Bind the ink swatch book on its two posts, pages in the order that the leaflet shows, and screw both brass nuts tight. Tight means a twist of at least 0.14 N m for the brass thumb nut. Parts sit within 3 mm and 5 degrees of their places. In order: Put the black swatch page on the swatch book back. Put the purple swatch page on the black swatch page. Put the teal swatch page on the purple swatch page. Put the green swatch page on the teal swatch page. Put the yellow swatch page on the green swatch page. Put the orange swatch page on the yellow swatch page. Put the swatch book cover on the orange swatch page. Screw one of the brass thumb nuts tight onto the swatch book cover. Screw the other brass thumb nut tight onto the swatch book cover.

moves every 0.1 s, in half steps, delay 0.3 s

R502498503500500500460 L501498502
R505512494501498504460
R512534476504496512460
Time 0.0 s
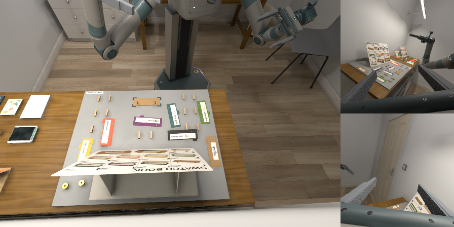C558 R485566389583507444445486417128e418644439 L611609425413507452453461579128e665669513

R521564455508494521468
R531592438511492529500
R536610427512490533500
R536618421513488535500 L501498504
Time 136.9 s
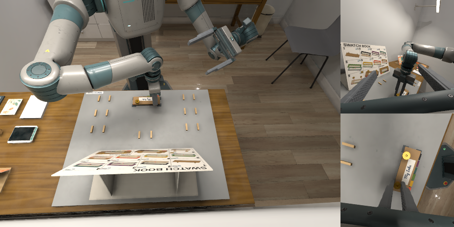C558 R485672371500600500482500598021e410594334 L531609381416507446448461576128e579668472

R500500503500594500500
R500500503500628500500e501514502
R498502501500642500500
R497502502500648500500
R497504502500650500500
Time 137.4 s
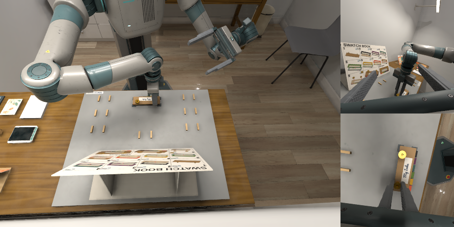C558 R485672371500600500512500599020e410595334 L531609381416507446448461576128e579668472

R497504502500650500500
R497504502500650500500e497522502
R497504502500650500500
R497504502498650501500
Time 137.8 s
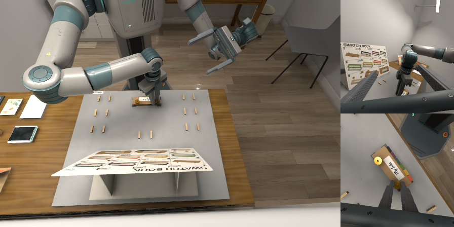C558 R485673372500600500581500558020e410599335 L531609381416507446448461576128e579668472

R497504502498650501500
R498504501500648500500
R498504501500648500500
R498504501500650500500e498524504
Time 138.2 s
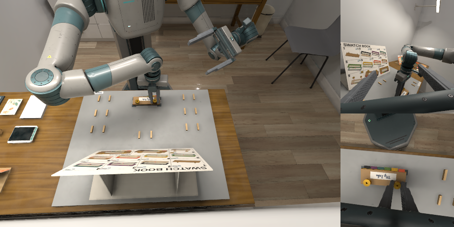C558 R485673372500600500599500488020e409601335 L531609381416507446448461576128e579668472

R498504501500650500500
R498504501500650500500
R498504501500650500500
R498504501500650500500
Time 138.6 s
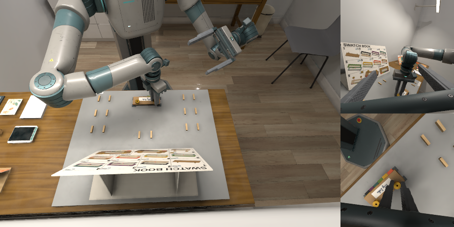C558 R485673372500600500557500418020e409605336 L531609381416507446448461576128e579668472

R498504501498650501500
R498504501498650501500e502526506
R498504501498650501500
R498504501498650501500
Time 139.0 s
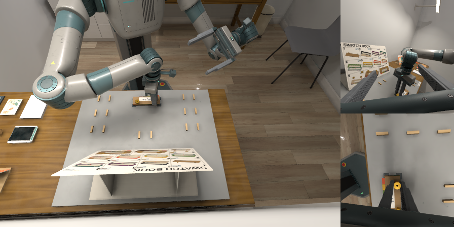C558 R486673372500600500466500406020e409610337 L531609381416507446448461576128e579668472

R498504501500650500500
R498504501500650500500
R500504503500650500500e502530509
R500504503498642501500
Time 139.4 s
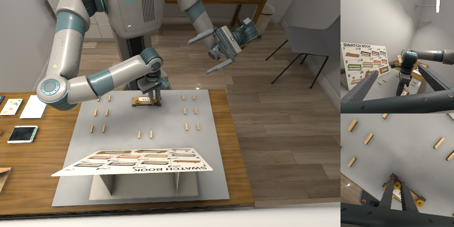C558 R486673372500600500412500453020e409613337 L531609381416507446448461576128e579668472

R500504503498602501500
R500504503500558500500
hold
hold
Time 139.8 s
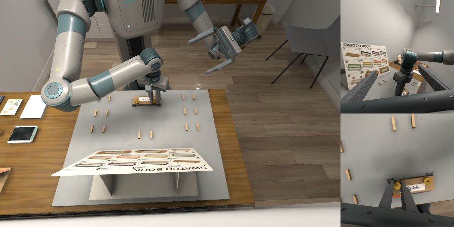C558 R486673371500600500406500535020e409618339 L531609381416507446448461576128e579668472

hold
hold
R498504501500498500514
R498504501500498500513
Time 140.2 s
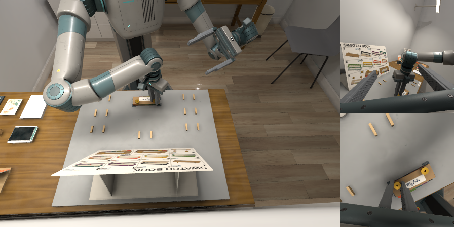C558 R486673371500600500418500557020e409619339 L531609381416507446448461576128e579668472

hold
hold
R498496501500474500500
R498494501500430500500
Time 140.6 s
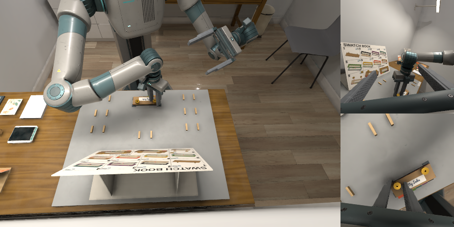C558 R486673371499600500418499557033e409619339 L531609381416507446448461576128e579668472

R500494500500388500500
R500494500500364500500
R498496501500354500500
R498496501502352499500e498466491
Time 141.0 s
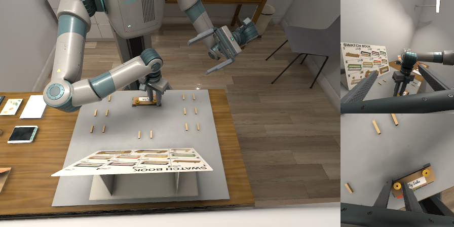C558 R486673371499600500411499546033e409619339 L531609381416507446448461576128e579668472

R498498501502350499500
R498498501502350499500
R498498501500350500500
R498498501500350500500
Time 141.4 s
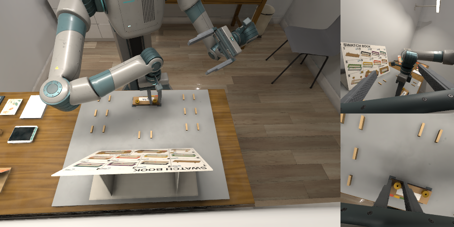C558 R486673371499600500409499459033e409613337 L531609381416507446448461576128e579668472

R498498501500350500500
R498498501502350499500
R498498501502352499500e499474496
R498498501500352500500
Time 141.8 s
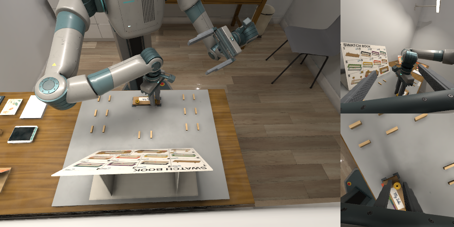C558 R486673371499600500460500408033e409610336 L531609381416507446448461576128e579668472

R500498503500350500500
R500498503500350500500
R498498501501350502500
R498500501500350500500e503478498
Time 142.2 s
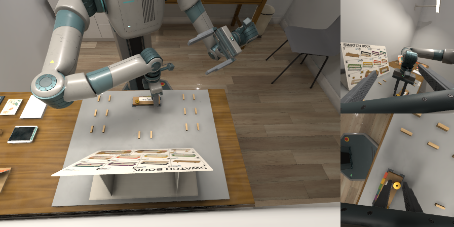C558 R486673371500600500542500409033e409606336 L531609381416507446448461576128e579668472

R500498500500350500500
R498498501500350500500
R498498501501350502500
R498498501501350502500
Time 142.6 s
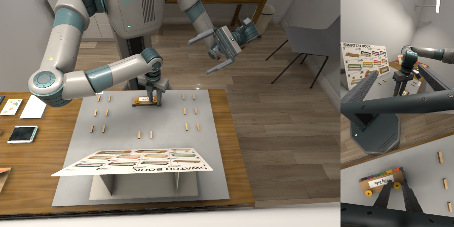C558 R486673372500600500596500472033e410602335 L531609381416507446448461576128e579668472

R498500501500350500500e503476498
R500500503502352499500
R498498501500352500500
R497498502500350500500
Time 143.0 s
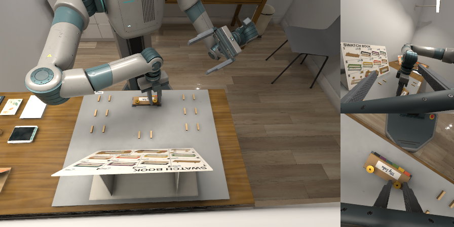C558 R486673371499600500585501553033e410599335 L531609381416507446448461576128e579668472

R497498502500376500500
R498498501500420500500
hold
hold
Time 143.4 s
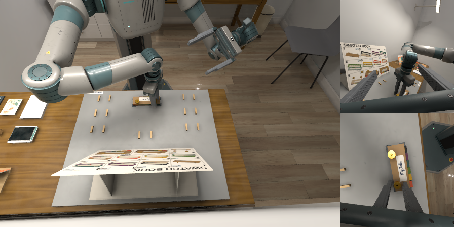C558 R486673371500600500517500599033e410595334 L531609381416507446448461576128e579668472

hold
hold
R498498501500500500481
hold
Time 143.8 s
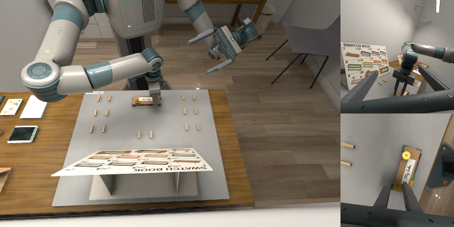C558 R486673371500600500482500598033e410594334 L531609381416507446448461576128e579668472

hold
hold
R500500503500508500500
R500500503500546500500
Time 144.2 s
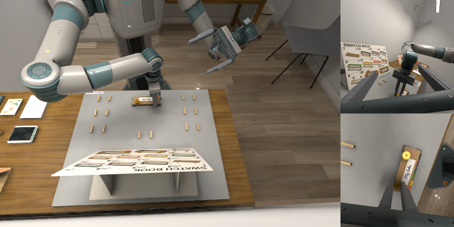C558 R486673371500600500482500598020e410594334 L531609381416507446448461576128e579668472

R500500503500592500490
R500502503500628500500
R500504503500644500500e498516501
R498504504500648500500
R498504504500650500500
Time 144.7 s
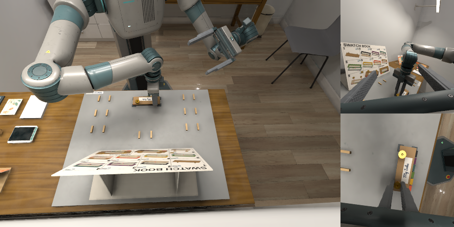C558 R486673371500600500503500600020e411595334 L531609381416507446448461576128e579668472

R498504504500650500500
R498504504500650500500
R498504504500650500500
R498504504500650500500
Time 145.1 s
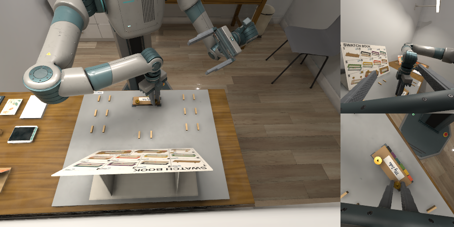C558 R486673371500600500581500558020e410599335 L531609381416507446448461576128e579668472

R498502504500650500500
R498504504500650500500e498524504
R498504504500650500500
R498504504499650498500
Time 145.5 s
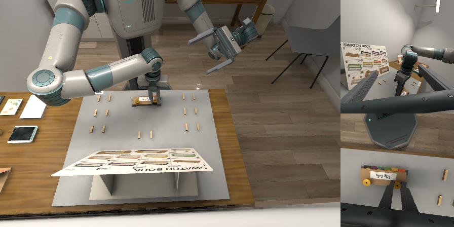C558 R486673371500600500599500489020e410602335 L531609381416507446448461576128e579668472

R498504504499652498500
R500504503499652498500
R500504503500650500500e498526504
R500504503500650500500
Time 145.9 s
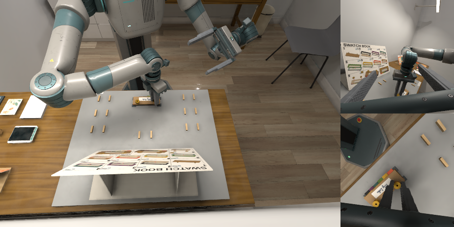C558 R485673372499600500558500418020e409605336 L531609381416507446448461576128e579668472

R500504503500650500500
R500504503500650500500
R500502503500650500500
R498502501500650500500
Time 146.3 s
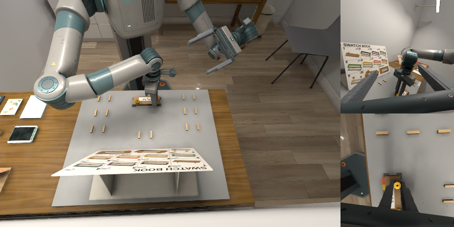C558 R486673372500600500477500403020e409609336 L531609381416507446448461576128e579668472

R498502501500650500500e499528508
R498502501500650500500
R498502501498652501500
R498502501498644501500
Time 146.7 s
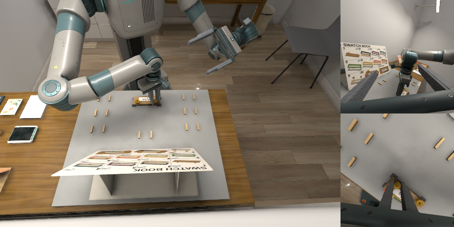C558 R486673372500600500407500462020e409615338 L531609381416507446448461576128e579668472

R497502502498604501500
R497502502500558500500
hold
hold
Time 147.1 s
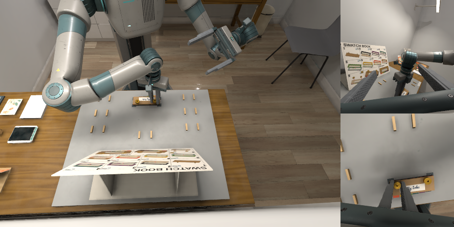C558 R486673372500600500409500542020e409620339 L531609381416507446448461576128e579668472

hold
hold
R497502502500500500515
R497502502500500500513
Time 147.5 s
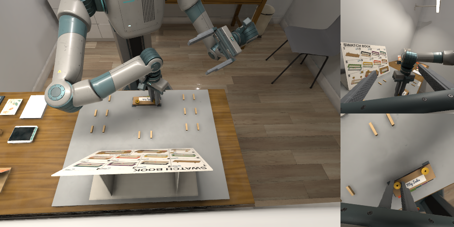C558 R486673372500600500418500557020e409620340 L531609381416507446448461576128e579668472

hold
hold
R501496502500474500500
R500494500500430500500
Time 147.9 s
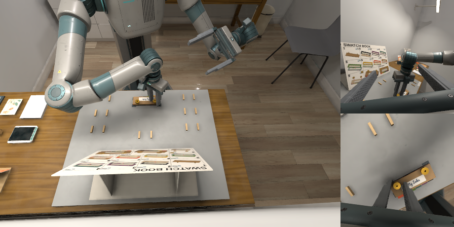C558 R485673372500600500418500557033e409621340 L531609381416507446448461576128e579668472

R500494500500388500500
R500494500500364500500e499466488
R500496500500354500500
R500498500500350500500
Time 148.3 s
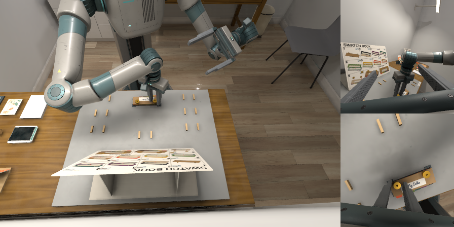C558 R486673372499600500408499539033e409620339 L531609381416507446448461576128e579668472

R498498501502350499500
R498500501502350499500
R498498501502350499500e498472494
R498500501500350500500
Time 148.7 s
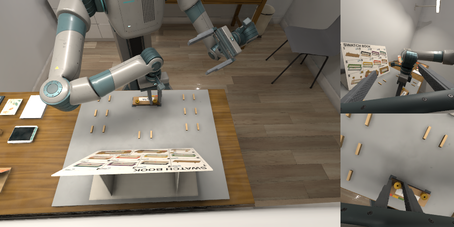C558 R486673371499600500409499459033e409615338 L531609381416507446448461576128e579668472

R500498500500350500500
R498500501500352500500
R500498503502352499500
R498498501502350499500e499476496
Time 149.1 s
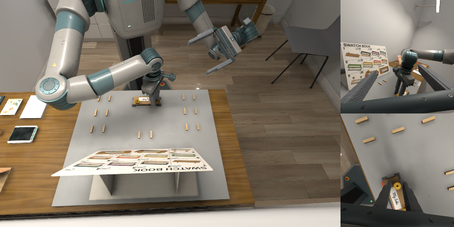C558 R486673372500600500470500404033e409610337 L531609381416507446448461576128e579668472

R498498501500350500500
R498498501500350500500
R497498502500350500500
R497498502500350500500e503476498
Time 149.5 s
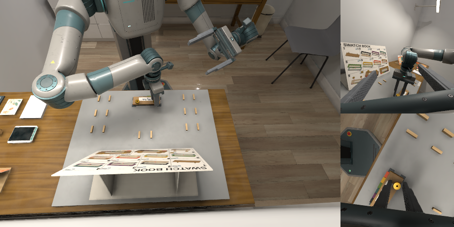C558 R486673372500600500552500414033e409607336 L531609381416507446448461576128e579668472

R498498501500350500500
R498498501500350500500
R498500501501350502500
R498500501501352502500
